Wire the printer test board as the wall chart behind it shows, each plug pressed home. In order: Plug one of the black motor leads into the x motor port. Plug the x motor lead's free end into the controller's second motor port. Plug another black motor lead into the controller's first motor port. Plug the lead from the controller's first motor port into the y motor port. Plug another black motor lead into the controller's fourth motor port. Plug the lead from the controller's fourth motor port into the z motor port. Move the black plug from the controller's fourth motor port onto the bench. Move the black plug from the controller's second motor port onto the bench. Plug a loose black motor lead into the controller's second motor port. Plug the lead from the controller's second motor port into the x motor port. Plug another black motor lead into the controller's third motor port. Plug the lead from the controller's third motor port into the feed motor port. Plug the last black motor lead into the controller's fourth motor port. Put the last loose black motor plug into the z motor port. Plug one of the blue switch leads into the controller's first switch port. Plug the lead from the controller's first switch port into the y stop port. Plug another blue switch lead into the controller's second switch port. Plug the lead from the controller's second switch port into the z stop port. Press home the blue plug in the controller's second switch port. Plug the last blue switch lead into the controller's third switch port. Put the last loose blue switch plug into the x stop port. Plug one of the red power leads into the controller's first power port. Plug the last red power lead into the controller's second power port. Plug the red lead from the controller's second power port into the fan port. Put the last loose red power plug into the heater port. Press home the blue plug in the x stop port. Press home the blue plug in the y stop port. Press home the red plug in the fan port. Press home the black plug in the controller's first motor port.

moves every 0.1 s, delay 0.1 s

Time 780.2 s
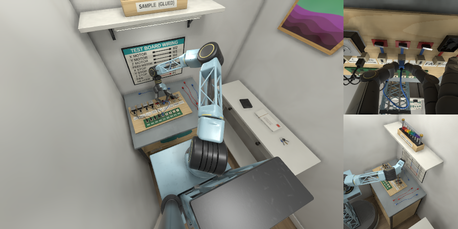C557 R482708423520588456591500540012t500484676i530621661m500519678r470623658e555589403

Rt500508496i500496503m500484494r500494505
Ri500493505r500491507
Ri500493505r500491507
Ri500496502r500494504
Rr500498502
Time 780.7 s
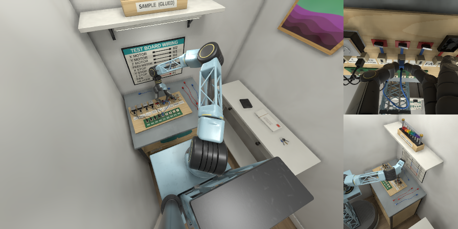C557 R482708423520588456591500540009t500485675i530608670m500517678r470610669e555589403

Ri500502499
hold
Rr500499501
Rr500496502
hold
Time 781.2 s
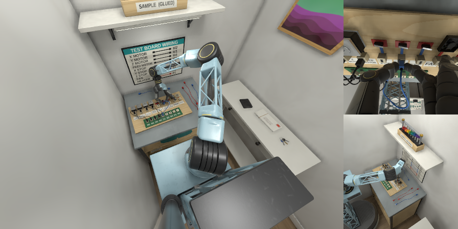C557 R482708423520588456591499540009t500485675i530607671m500517678r470609670e555589403

hold
Rr500496502
R500499499r500495503
hold
R500499500
hold
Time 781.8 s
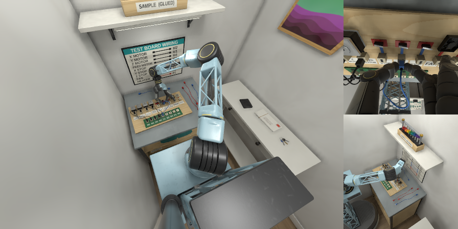C557 R482708423520588456591499540009t500485675i530608671m500517678r470600674e555589403

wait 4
R500498500
hold
hold
R499499500t500507497m500488496
Rt500503499m500495499
Rt500499500i500501500m500500499
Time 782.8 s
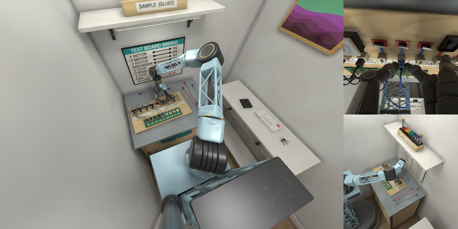C557 R482708423520588456591499540010t500485675i530608671m500518678r470599675e555589403

R500497501m500500499
R500494502t500499500m500500499
R500491504t500499500i500500501m500501500
R499485506t500498500i500500501m500502500
R498478507t500497500i500502499r500505497
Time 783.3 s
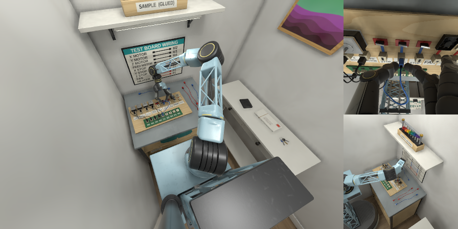C557 R482704424520588456591500540014t500483676i530608670m500519678r470599675e555587403

R497471509t500493500i500509494m500505500r500514491
R496469510t500492500i500513490m500505500r500515491
R496473509t500494500i500511491m500503501r500515490
R498479506i500509492r500512490
R499486504i500509492r500508493
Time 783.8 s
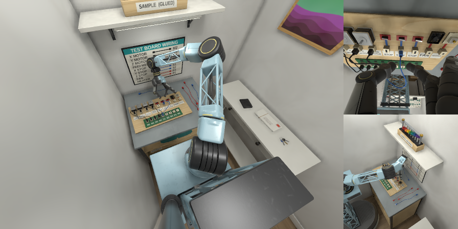C557 R480692429520588456592500540026t500475676i530617664m500525678r470617664e554582401

R499492501i500508493r500506495
Ri500503497
Ri500504496
hold
hold
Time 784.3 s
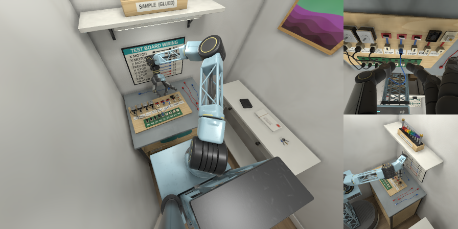C557 R480689429520588456591499540027t500474676i530621660m500524678r470624657e553580400

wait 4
R507500503t500504500i500504497m500496500
R515499506t500507500m500494500
R526498508t500505500m500494500
R533497508t500505500m500494500
R535497505t500505500m500494500
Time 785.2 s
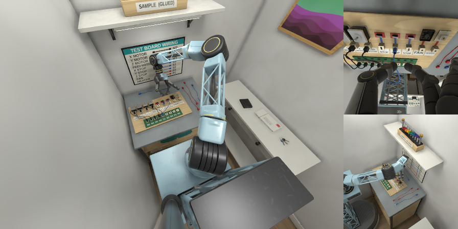C557 R490688432520588456591500540015t500480676i530624657m500518679r470624657e560579399

R532498499t500503499i500499501m500496498
R528501491502500501500t500506498i500495504m500491496r500497502
R527504484505500502500t500499500i500500499m500499500r500500499
R528505477507500502500t500502499i500499500m500496499r500500499
R527504473507500502500t500505498i500495504m500493497r500495504
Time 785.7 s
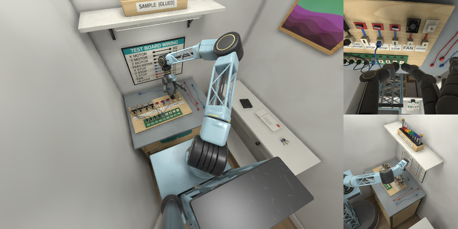C557 R505689427518591462591499540004t500484675i530622658m500511677r470623658e574572392

R521504469507500503500t500508497i500494505m500488495
R513503467507500503500i500492506r500492506
R502501467507500503500t500497502i500506495m500507503r500506496
R490500470506500503500t500497502i500507495r500507495
R480500477r500506495
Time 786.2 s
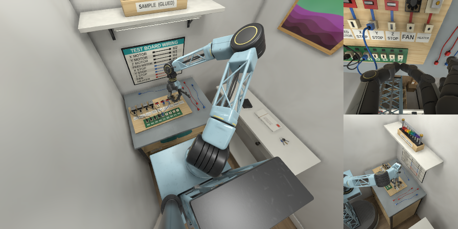C557 R509691411513596474591499541002t500485675i530622659m500511677r470623658e584560382

R473501483i500503498
R467501488r500501499
R464501489r500503497
R465502489
R467503489
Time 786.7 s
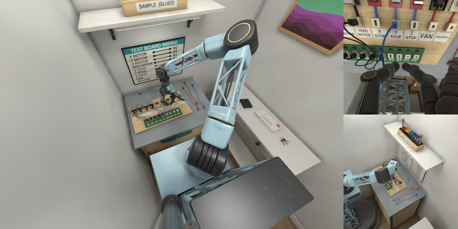C557 R495691404513596474591499540005t500485676i530624657m500513678r470622659e576560386

R467504490
R467505491r500504496
R466506491
R466507491
R470507493
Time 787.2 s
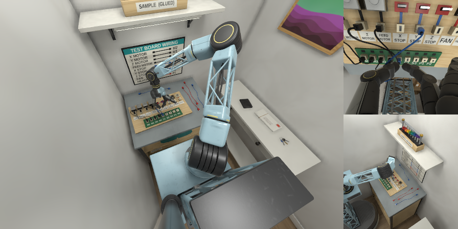C557 R475694399513596474591499540005t500485676i530624657m500513678r470622659e560564392

R475506495
R482504496
R488502497
R494501499
Rt500499501
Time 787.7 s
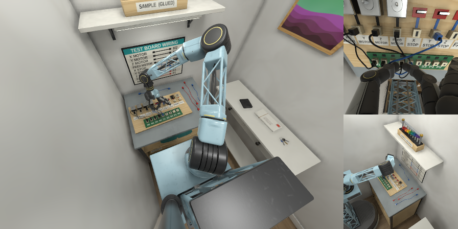C557 R467696397513596474591499540005t500485676i530624657m500513678r470622659e553567395

hold
hold
R505498501
R510495503
R514490506
R516486507500501500500
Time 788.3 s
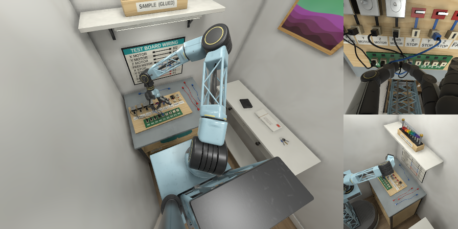C557 R469696398513596474591499540006t500484676i530624657m500513678r470622659e555566394

R515481506t500500499
R513476505
R511476506
R512479508
R514480511
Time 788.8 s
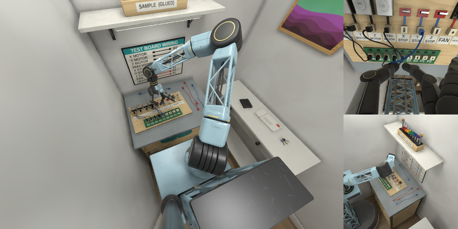C557 R476684401512596474592499540006t500484676i530624657m500513678r470622659e563559388

R516481513t500498500m500503500
R515484513t500494500m500506500
R513488512t500491500m500509500
R510491509
R507494506
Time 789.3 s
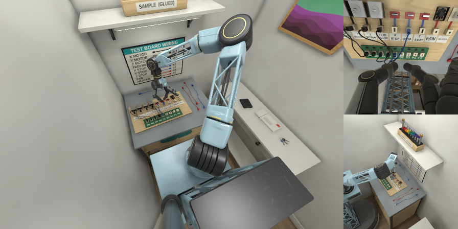C557 R483677407512596474592499540016t500479676i530624657m500519678r470622659e569556385

R504497503
hold
hold
hold
R507499504503500501500
R516498509506501502500
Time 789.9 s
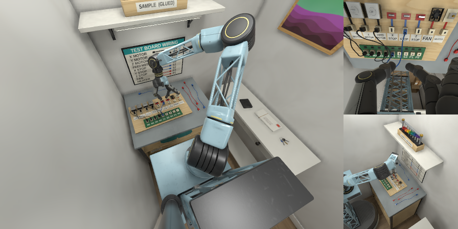C557 R486675409512596475592499540025t500475676i530624658m500523678r470622659e571555383

R529495517509501504500
R537494525511502505500
R541495529512502505500
R541497528513502505500
R539499528514502505500
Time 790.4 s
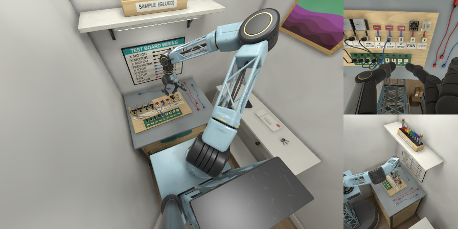C557 R501673420505599491593499537025t500475676i530624658m500523678r470622659e583549375

R538500527514503505500e526488474
R537501529513503505500
R537501530514502505500
R537503532514502505500
R537506533514502505500
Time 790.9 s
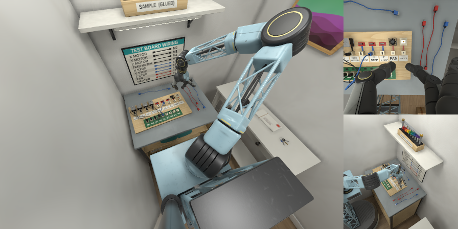C557 R521674436496599515594499533025t500475676i530624658m500523678r470622659e597545362

R536510535514502505500
R534512536515502504500
R533515537515502504500
R532517537515502504500
R531520538515502505500
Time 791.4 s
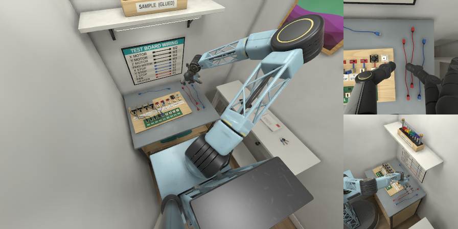C557 R539679455489592538595499530025t500475676i530624658m500523678r470622659e607548357

R529520536515502505500
R524520532514502504500
R520520529513501503500
R517521527512501503500e531545504
R516522526512502504500e534552503
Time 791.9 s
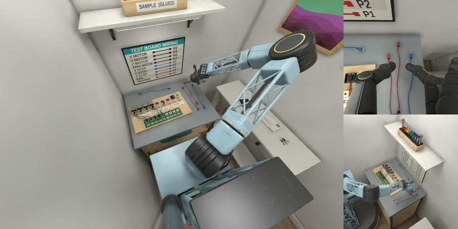C557 R552690474483579559596499528025t500475676i530624658m500523678r470622659e617563360

R513523525512502504500e536559501
R511527524513501504500e536567500
R510532522513501503500e532571500
R507535520512501503500e527571500
R505535518511501503500e521568499
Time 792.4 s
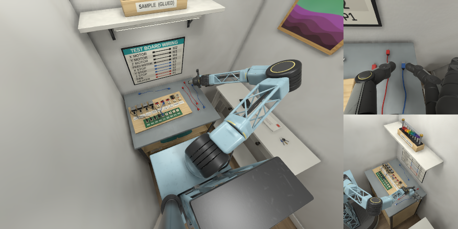C557 R558703485480566573596499527025t500475676i530624658m500523678r470622659e629587361

R504531514510500503500e516561497
R502523510508500503500
R501512506
hold
hold
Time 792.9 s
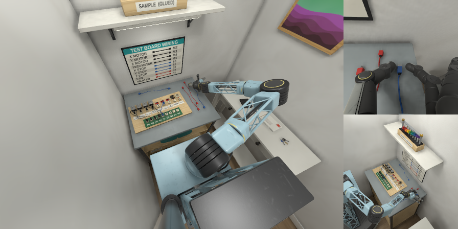C557 R559714491478556580596500527025t500475676i530624658m500523678r470622659e636611361

hold
hold
R499506499r500503498
R499510498r500504496
R499512498r500502498
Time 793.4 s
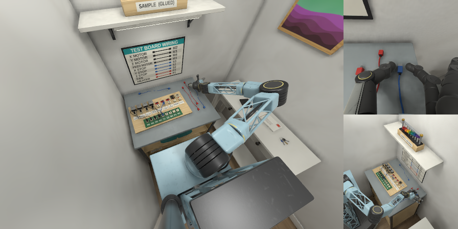C557 R559715491478556580596500527025t500475676i530624658m500523678r470623658e637613361

R499511498t500501500m500499500
R499509498t500502499m500497499r500499501
R500506499t500507498i500497502m500489497r500494505
Rt500500501i500500499m500499500r500499500
R501504500t500506499i500499500m500493498r500498502
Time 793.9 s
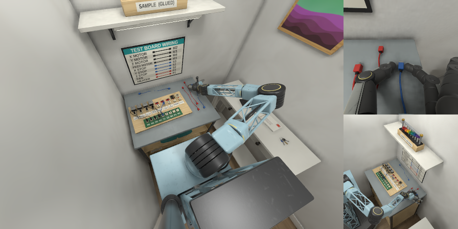C557 R559719490477555580596500527017t500477675i530620661m500517676r470621660e638618360

Rt500511497i500498501m500487496r500493505
R501504500500500499500t500516494i500496503m500480491r500492506
Rt500516494i500495503m500482492r500492506
Rt500517494i500497502r500492505
Ri500499501r500492505
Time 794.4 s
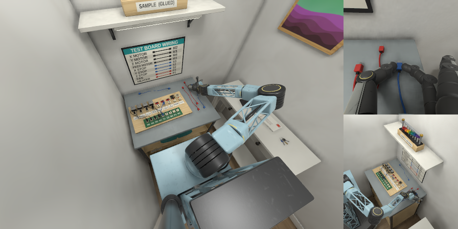C557 R558719490477555580596501527009t500479675i530609670m500512675r470614665e638619360

Ri500501499r500492505
Rm500482492r500492505
Ri500501499r500492504
Rr500492504
Rr500493504
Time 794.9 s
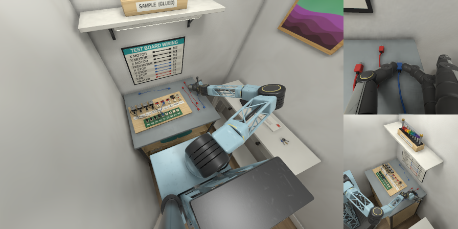C557 R558719490477555580596501527009t500479675i530603673m500512675r470601673e638619360

R502502501
R502500501
R502495500
R501489498
R501483496498500499500t500510496i500504497m500488495r500498500e498477500
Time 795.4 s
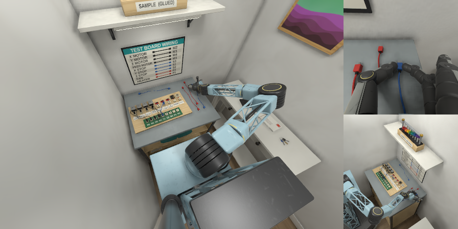C557 R559718490477555580596500527009t500480675i530603673m500513675r470595676e637618360

R503479495494500498500t500506498m500494498e493461503
R502481496494500498500m500493498
R501489499496500499500m500492497r500501500
Rm500492497
hold
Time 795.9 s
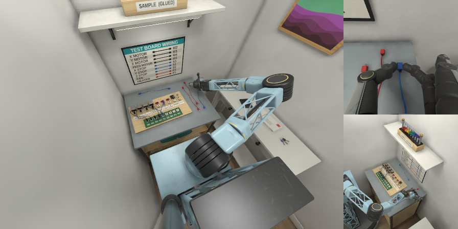C557 R560710488479561576596500527010t500480675i530601674m500514676r470594676e635603361

hold
hold
R500496499498502499500
R501490498496505499500e489475507
R501482495493508498500t500507498i500507496m500490496e483462508
R502478492490511498500t500508498m500487495e477453508
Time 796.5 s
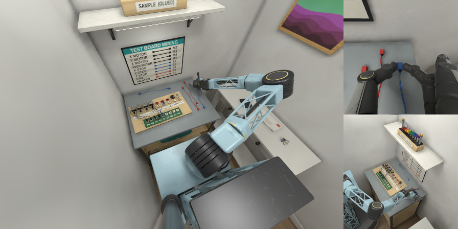C557 R561708488483564575597500522010t500480675i530601674m500514676r470594676e631595363

R502475491489512497500t500510497m500485494
R502474491489512497500t500512496m500483493
R502474490489512497500t500513495m500481491
R503475489488512497500t500515494m500478489e455442507
R504475488488512498500
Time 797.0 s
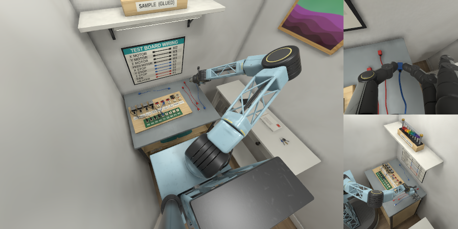C557 R562696483500577564600499502009t500481675i530607671m500513676r470594676e613566367

R505475488488512499500t500515494m500477489
R506475486487511500500
R507474484487510501500
R508474483487510501500e495483488
R509474482487511502500
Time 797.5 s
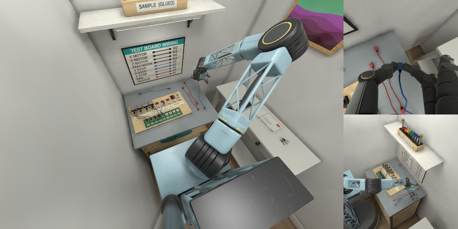C557 R565685476510587548599497484009t500481675i530607671m500513676r470594676e602551364

R508474481486511502500
R507472480487510502500
R505472478487510502500
R506472477487510503500
R505469477488510503500
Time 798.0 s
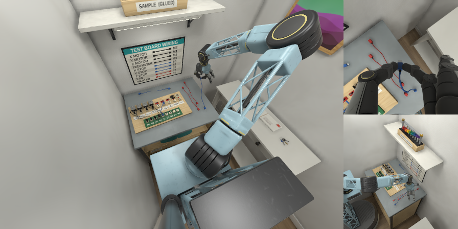C557 R569671465514596526594495467009t500481675i530607671m500513676r470594676e603545358

R505467476490509503500
R506464473492509503500
R507462471493509503500
R506463470492509504500
R502466469492508504500
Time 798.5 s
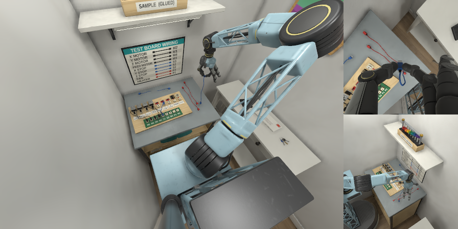C557 R572652450511599508587494451009t500481675i530607671m500513676r470594676e603535345

R500473468493508503500
R499480465494508503500
R496485463495508502500
R494489461497508501500
R489491459498508501500
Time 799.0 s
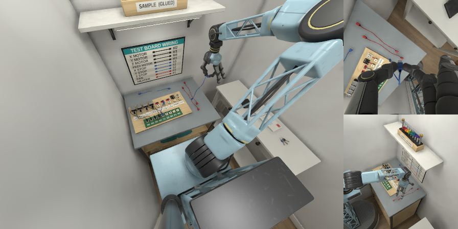C557 R572641434506600498580493441009t500481675i530607671m500513676r470594676e601527334

R485492457498508501500
R482494457498508501500
R480496458499507501500
R478498459499507500500
R477500461499506500500
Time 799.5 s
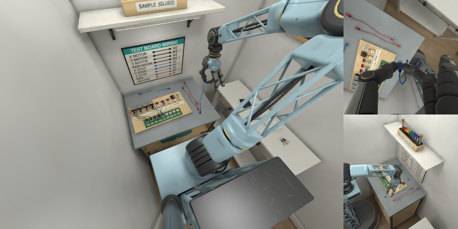C557 R564637412505600495571493430009t500481675i530607671m500513676r470594676e592515318

R475502462500505500500
R474504462500505500500
R473506461500505499500e471484476
R473508463500505499500e487491480
R472508466500504500500e504499485
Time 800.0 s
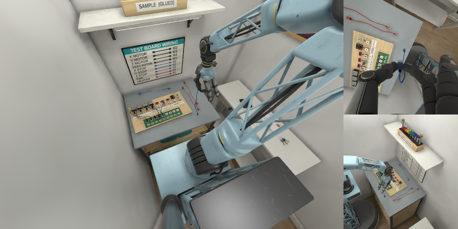C557 R550639391507600496563493423009t500481675i530607671m500513676r470594676e575504302

R470507470500504500500e515504492
R468507474500503500500e519507500
R466508476500503500500e521508507
R469508480500502500500e521510514
R472507484500501500500e521511519
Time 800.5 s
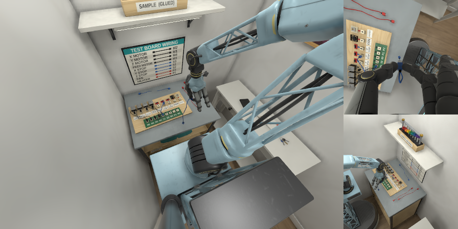C557 R533644376507600497558493419009t500481675i530607671m500513676r470594676e583507302

R477506489500501500500e516510517
R483504492t500513495m500480491e509507512
R491502495t500512496m500482492
Rt500506498i500500499m500489496r500499500
Rm500491496
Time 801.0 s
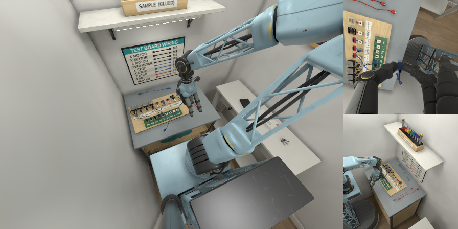C557 R525645371508600497557493418009t500481675i530607671m500513676r470594676e586509307

Rt500506498
Ri500504497m500490496r500501500
hold
hold
hold
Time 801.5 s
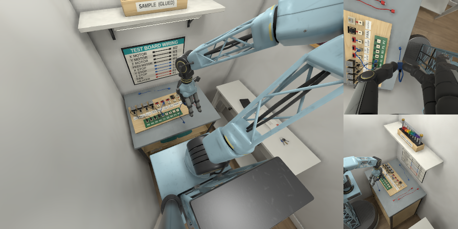C557 R525646371508600497557493418010t500480676i530601674m500514676r470594676e587510307

hold
hold
hold
hold
hold
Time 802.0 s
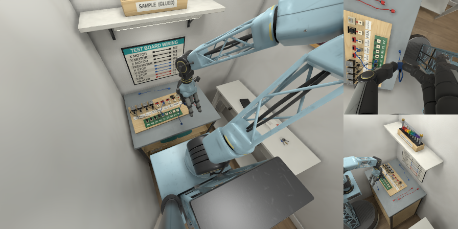C557 R525646371508600497557493418010t500480676i530601674m500514676r470594677e587510307

hold
hold
hold
hold
hold
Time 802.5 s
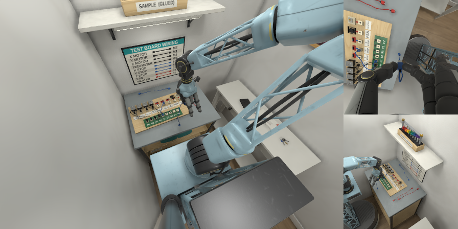C557 R525646371508600497557493418010t500480676i530601674m500514676r470594677e587510307

hold
hold
hold
hold
hold
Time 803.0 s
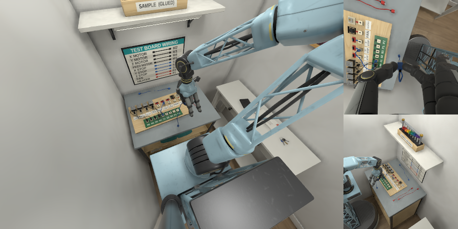C557 R525646371508600497557493418010t500480676i530601674m500514676r470594677e587510307

hold
hold
hold
hold
hold
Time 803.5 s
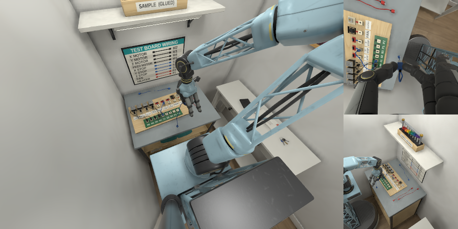C557 R525646371508600497557493418010t500480676i530601674m500514676r470594677e587510307

hold
hold
hold
hold
hold
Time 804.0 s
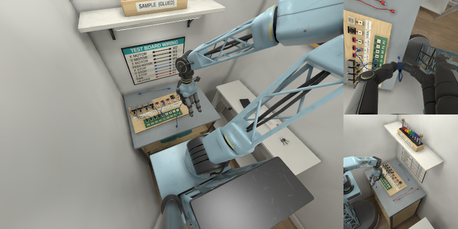C557 R525646371508600497557493418010t500480676i530601674m500514676r470594677e587510307

hold
hold
hold
hold
hold
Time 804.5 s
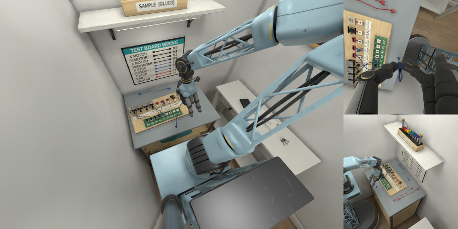C557 R525646371508600497557493418010t500480676i530601674m500514676r470594677e587510307

hold
hold
hold
hold
hold
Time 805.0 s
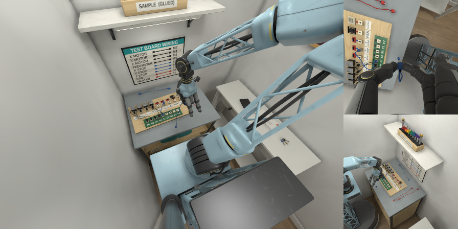C557 R525646371508600497557493418010t500480676i530601674m500514676r470594677e587510307

hold
hold
hold
hold
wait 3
R497504500e503502507
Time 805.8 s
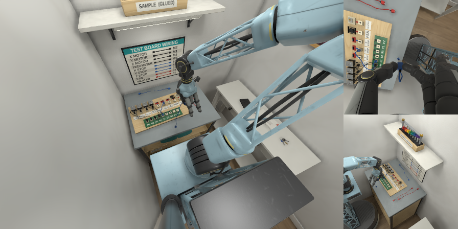C557 R525646371508600497557493418010t500480676i530601674m500514676r470594677e587510307

R493509500e504504515
R489515499500501501500e504507522
R487520498500502501500
R487522495499503501500i500507496m500488495
R487522495499503502500t500508497m500485493
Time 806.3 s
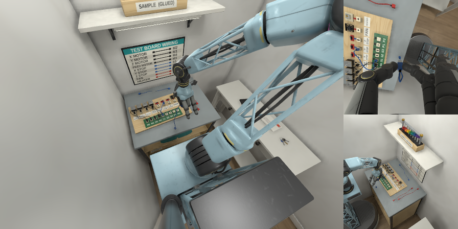C557 R520653371507600496555493417010t500480676i530601674m500514676r470594677e587512315

R487521495499503502500t500510496m500483492
R487520495499503502500t500512496m500481491
R485519497499502502500t500513495m500479490
R486520498499502503500t500515494m500477488
R488521500498503504500
